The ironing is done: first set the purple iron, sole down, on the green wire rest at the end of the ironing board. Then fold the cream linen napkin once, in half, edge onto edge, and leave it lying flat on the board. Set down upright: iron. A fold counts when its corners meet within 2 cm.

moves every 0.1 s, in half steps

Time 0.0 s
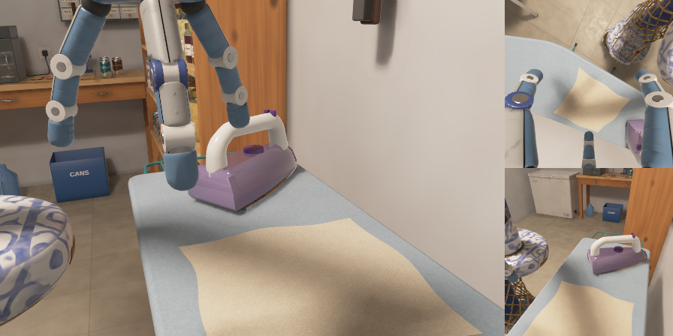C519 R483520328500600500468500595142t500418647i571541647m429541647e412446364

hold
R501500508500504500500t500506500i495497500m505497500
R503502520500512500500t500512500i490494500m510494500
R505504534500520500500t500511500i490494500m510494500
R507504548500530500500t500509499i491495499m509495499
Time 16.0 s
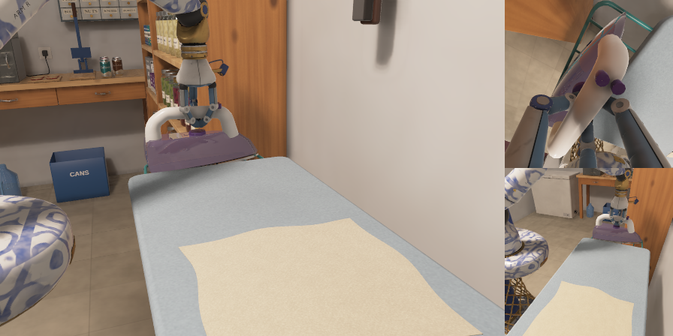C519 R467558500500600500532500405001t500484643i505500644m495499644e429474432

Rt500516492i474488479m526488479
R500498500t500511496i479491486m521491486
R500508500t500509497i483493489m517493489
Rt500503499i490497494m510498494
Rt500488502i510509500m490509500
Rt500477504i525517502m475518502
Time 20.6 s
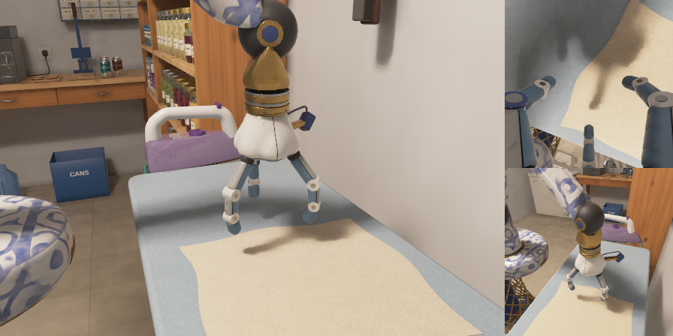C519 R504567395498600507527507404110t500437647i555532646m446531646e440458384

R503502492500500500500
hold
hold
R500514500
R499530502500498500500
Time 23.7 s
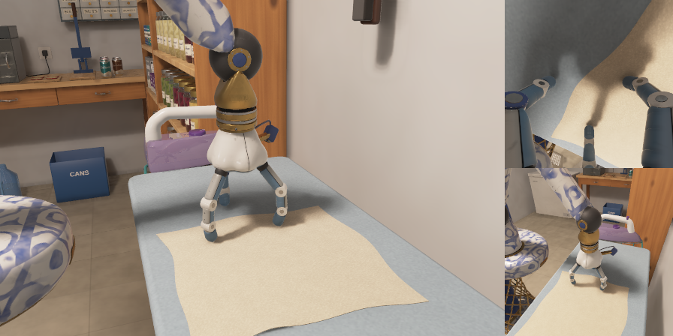C519 R492575409497600506541506409111t500437647i555532646m444532647e438457390

R464502543503490500500m501495500
R465502544502490501500
R464500543502490501500
R464500543502490501500m501497501
R465500541503490500500
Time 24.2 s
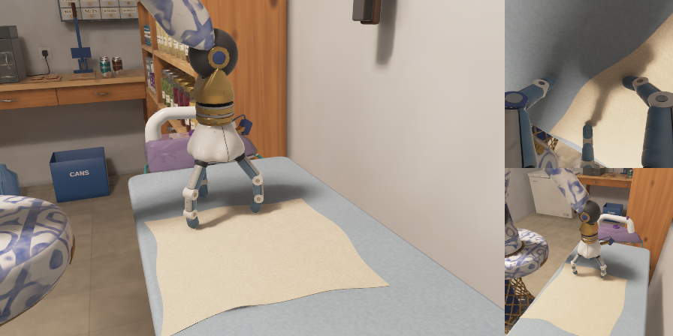C519 R482575420496600506549507413110t500437647i555532646m445530647e433455393

R465502541503490500500m502499500
R465502544502490501500
R465502544502492501500m502498500
R465500541502492501500
R465500541502490501500
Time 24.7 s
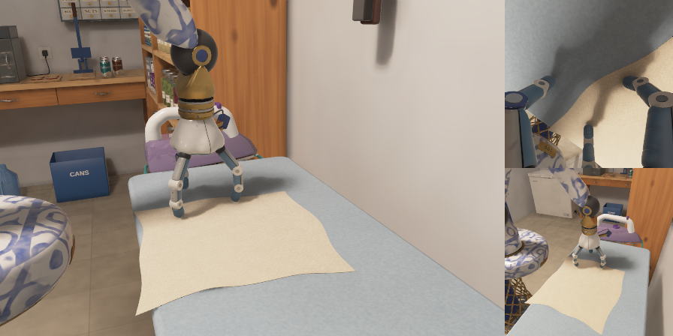C519 R473575431496600506557507418110t500437647i555532646m446530647e430454397

R465500541501490498500m501499501
R465500541501490498500
R465502541502490501500
R469502539502492501500
R474502533502492501500
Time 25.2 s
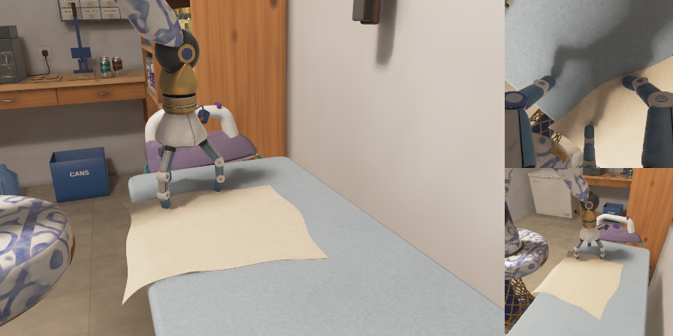C519 R465575441495600505564507423111t500437647i555532646m445533647e427454401

R481500523m501497500
R492500511503498500500
Rm501497500
hold
R500502500
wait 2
R500498500500500500500m501498500
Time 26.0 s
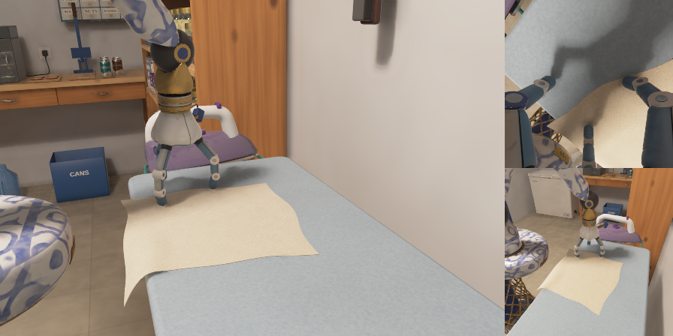C519 R463575443495600506565508425110t500437647i555532646m445531647e426454402

R500484500
R504470495t500497500i502501500m498502500
R516472472500504500500t500492500i507504500m493506500
R529484450498508499500t500491500i508505500m491507500
R537494436496510499500
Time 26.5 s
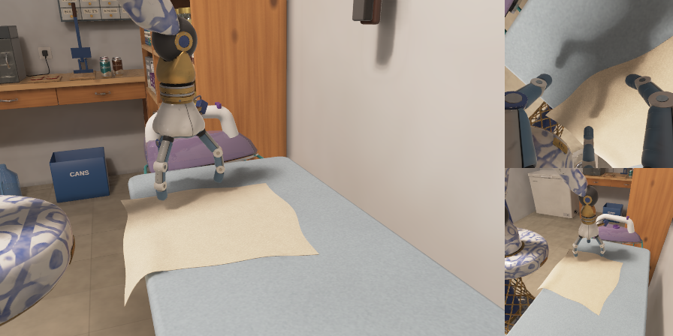C519 R466570438496600506563507423123t500430647i560535647m440535647e423452399

R538500431494512498500t500497500
R539500430494512498500
R540500428495510496500
R538502431495510496500
R538504434494510498500
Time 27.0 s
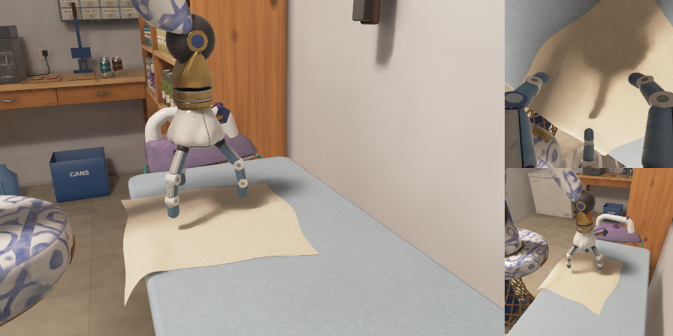C519 R476570419498600502555503416130t500427647i563536647m437537647e425451394

R531510448496508499500
R522518464497506498500
R510524480498504499500
R503526492
R501516498
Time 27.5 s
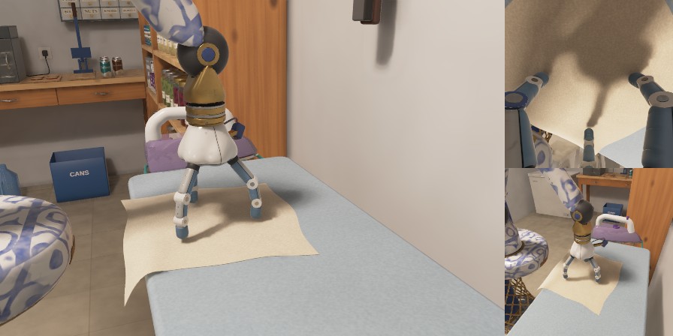C519 R481575411498600500551501414130t500427647i563536647m437537647e430454393

hold
hold
R500500500
hold
R500504500
R500506500
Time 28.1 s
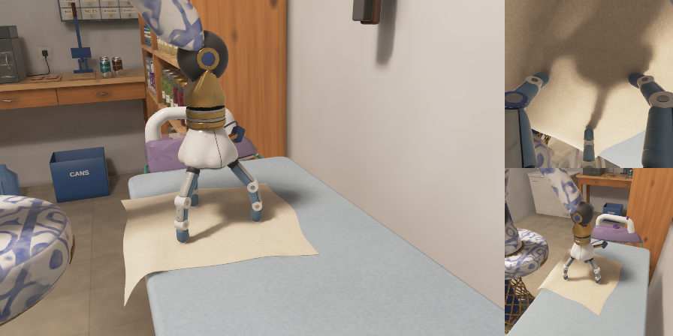C519 R481576411499600500551500414130t500427647i563537646m437537647e431454393

R500508500
hold
hold
Ri501500501
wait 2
Ri502500500
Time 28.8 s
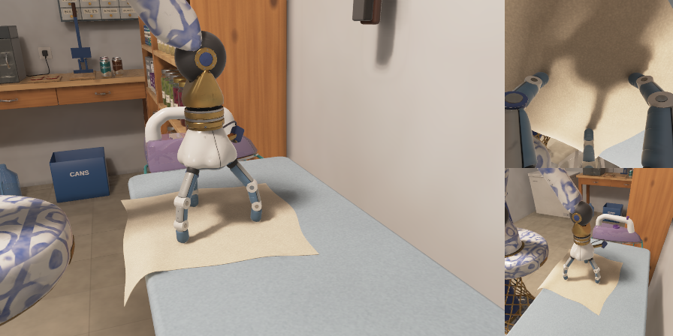C519 R481576411500600500551500414130t500427647i562537647m437536647e430454393

Rt500501500
R500508503500498503500
R505508514500490503500m501500500
R511506525500480503500
R514506535502474504500i503498500
R513508539500472503500i503497500
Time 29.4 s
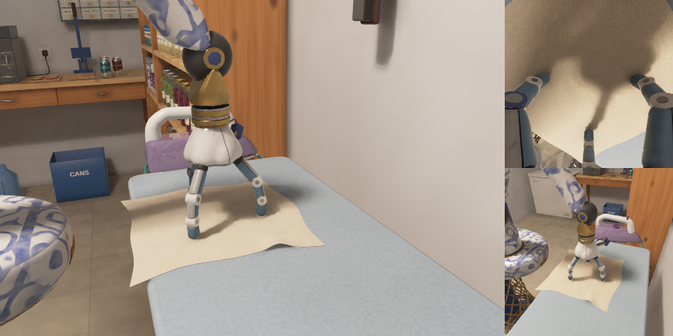C519 R483576415500600500560500420130t500428647i562540646m436537646e432455394

R510508540500472503500t500499500i503495500
R508506540500470503500
R505508541500472503500i503494500m502499501
R502508541500472503500m503499501
R500506540500472503500t500498500i502494501
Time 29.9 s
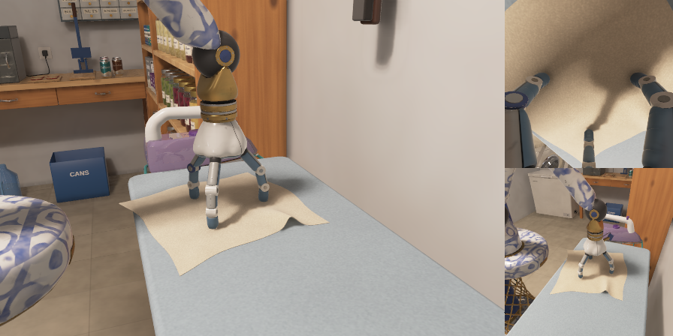C519 R485576424500600500578500437131t500428647i564538646m435537646e435457397

R500508537500476503500
R498508523500486503500m504498501
Ri501494501
R499508504500496503500
Ri500494501
Rm504498502
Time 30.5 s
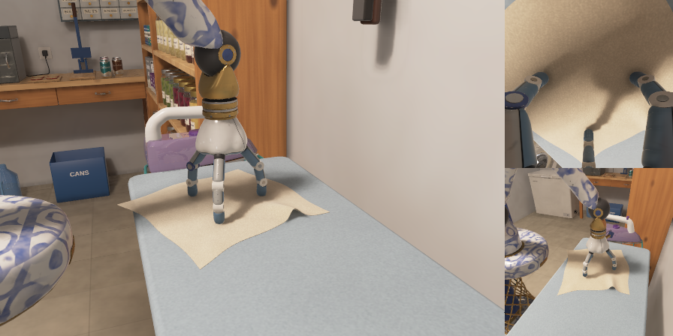C519 R486576428500600500584500446132t500426647i564537646m436537646e436458399

R500498500500500500500t500502500i498496501m506498501
R496486502500498503500t500508500i492495500m509495501
R489472505499498502500t500511500i489496500m510494500
R464460506494498491500t500509500i490497500m509495500
R436456506487500481500t500506500i490495500m509495500
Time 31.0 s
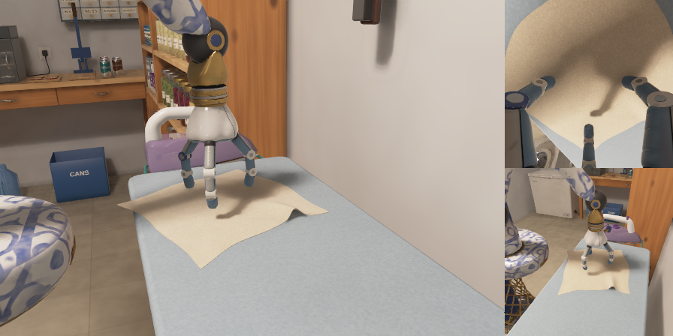C519 R483571429502600498585497447109t500437647i554531647m447531647e430455398

R424462506482500474500t500505500i490495500m510495500
R425474507481500471500t500506500i490495500m510494500
R425484507478502472500t500507500i490494500m510494500
R426490506478502472500t500508500i490494500m510494500
R426492506480502470500t500508500i491495500m504497500
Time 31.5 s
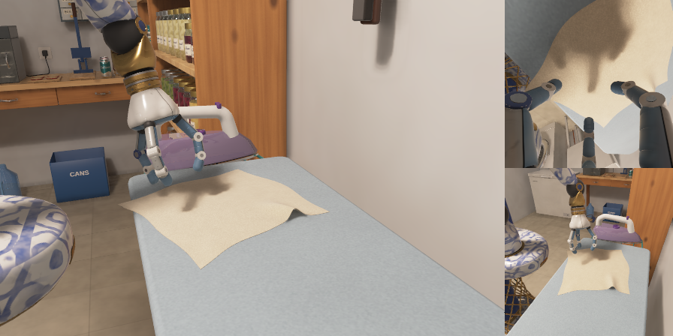C519 R462564430530593480578464450077t500448647i538522647m463522647e409447400

R426494506481502471500t500508500i495497500m505497500
R426496506481502471500t500511500i497498500
R432502505478502472500t500505499i492496498m508495498
R436512506478502472500t500515497i480488493m521488493
R442522505480502473500t500503500i501501500m499501500
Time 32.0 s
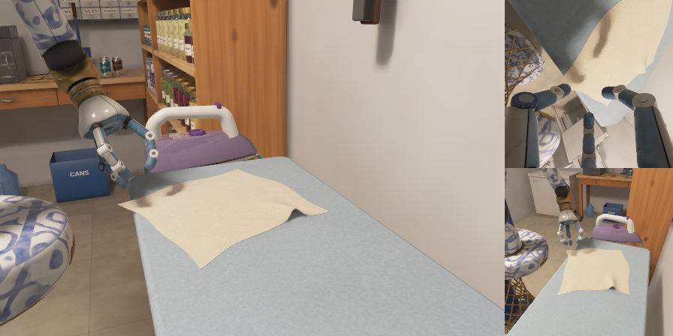C519 R444564431553577464564436458043t500464645i523513643m477513644e400448409

R446530503481500471500
R452532502483500473500e486544587
R462528502485502479500
R476520499491502486500
R487510501
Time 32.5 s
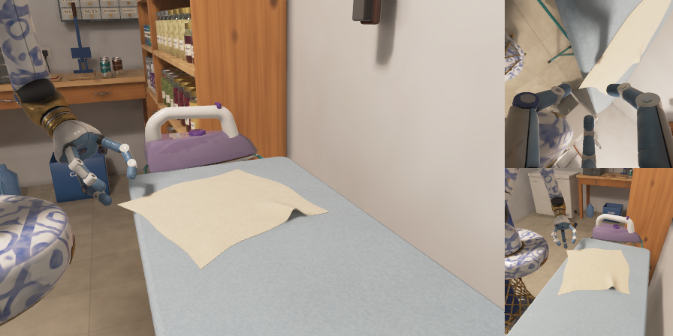C519 R435570432567560455549420467062t500461647i533519646m466520647e396458428

hold
R501500498
hold
R500498500
R500482500
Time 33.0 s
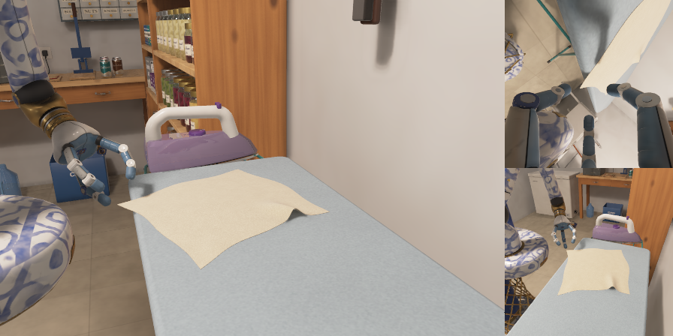C519 R435570432567560455550420467062t500461647i533520646m466520647e396459428

R503462500
R518444496500500503500
R538442493502500504500
R568464488505500506500
R593490484506500509500
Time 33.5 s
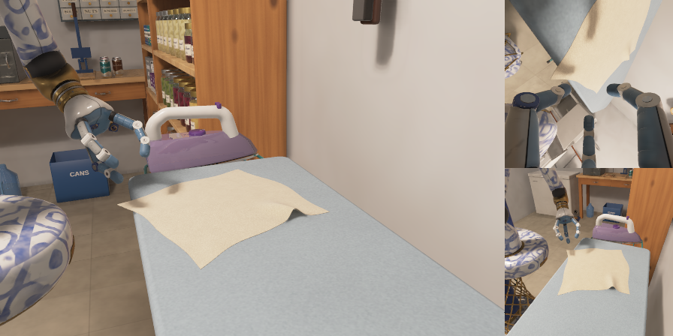C519 R445559430564564457553423464062t500461647i533520646m466520647e398451415

R606504481506500512500
R606506481509500511500
R605506478510498510500
R607508479509498511500
R606508481509498511500
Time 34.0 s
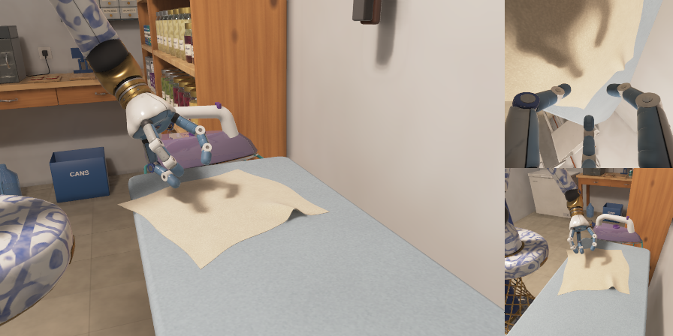C519 R473561425555574461562433459062t500461647i533520646m466520647e408450410

R610508479509498511500
R607508479509500511500
R609508480511500513500
R607508479510498510500
R607508479510498510500
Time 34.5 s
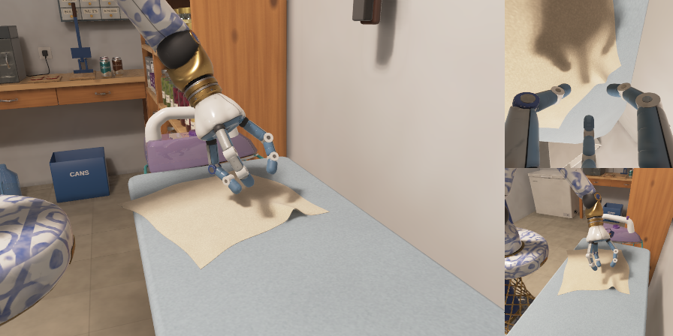C519 R501564419546582467569443454062t500461647i533520646m466520647e422454409

R607508479509498511500
R607508479509500511500
R604510480510500510500
R592510483510498510500
R569506486507498508500
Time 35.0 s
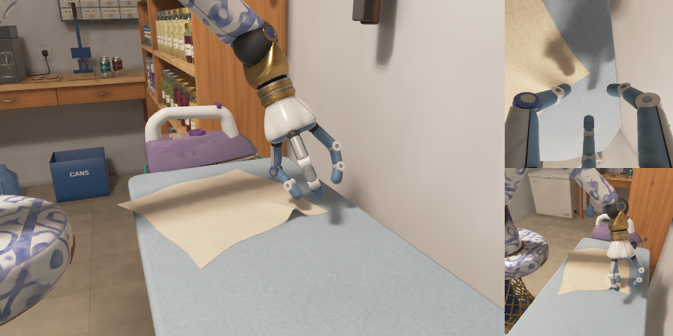C519 R525565415538589473574454451062t500461647i533520646m466520647e441464404

R546504491505500504500
R522502497
hold
R500502500
hold
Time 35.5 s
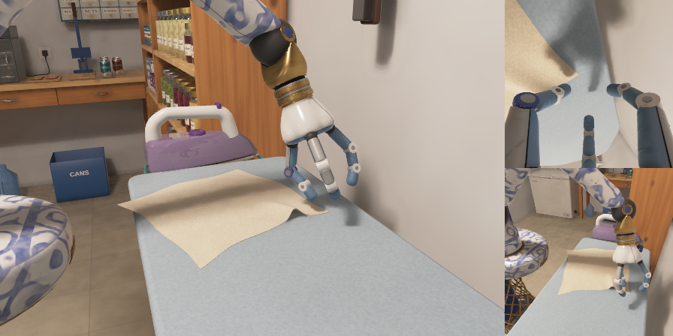C519 R531566413536590475575456450062t500461647i533520646m466520647e446467402

hold
hold
R499512502
R500524503502500501500
R500528503
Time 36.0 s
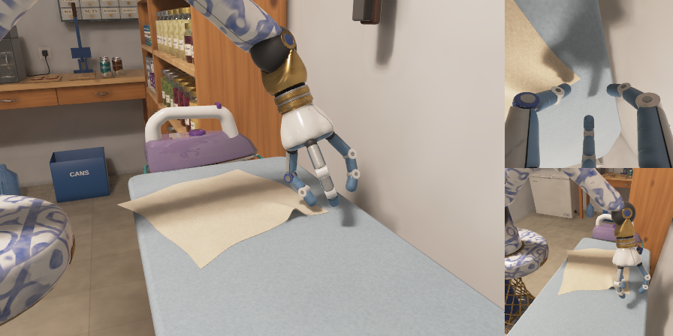C519 R531570414536590475575457450062t500461647i533520646m466520647e446468403

R502524501503498500500
R499514502
hold
hold
hold
R504502501t500498501
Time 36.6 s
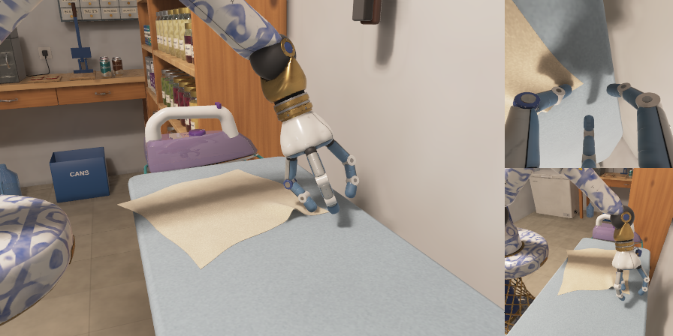C519 R531572414536590477575457450061t500462646i533520646m466520647e447469403

R510502503
R515502506t500497501
R517502507
R517502507
R515502506
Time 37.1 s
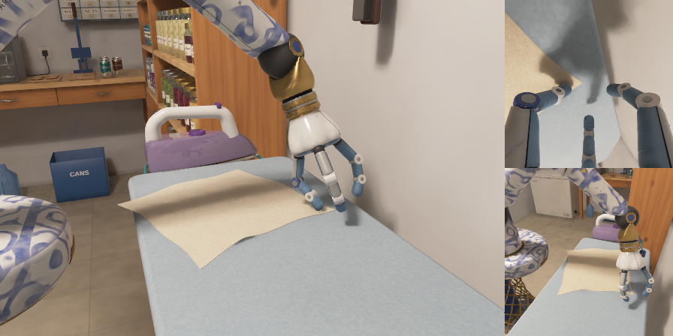C519 R534572416536590477575457450061t500462647i533520646m466520647e449471403

R514502505t500497500
hold
R503502502t500497501
hold
hold
R500482500
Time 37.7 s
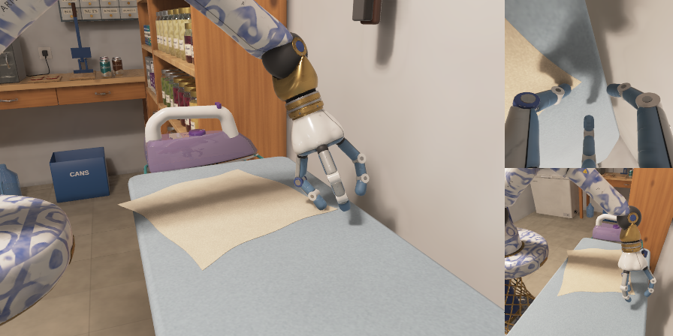C519 R535571416536590477575457450062t500461647i533520646m466520647e450472404

R496464502
R468462506496500495500t500500499
R437472511494500491500t500502499
R411482517493500490500
R395490518491502489500
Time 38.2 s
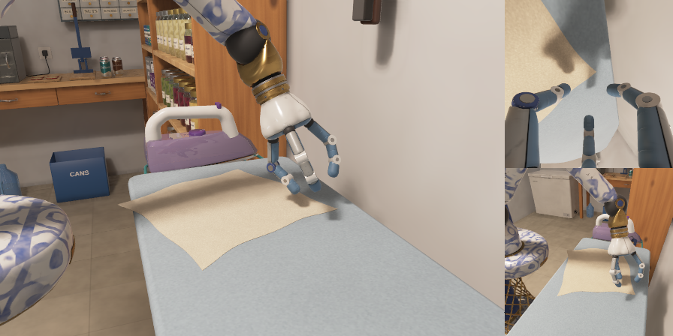C519 R521564418542587473572450452062t500461646i533520646m466520647e439463406

R390496519489502487500
R388498517489500487500
R388498517489500487500e429472515
R387498516489502487500
R388498517489502487500
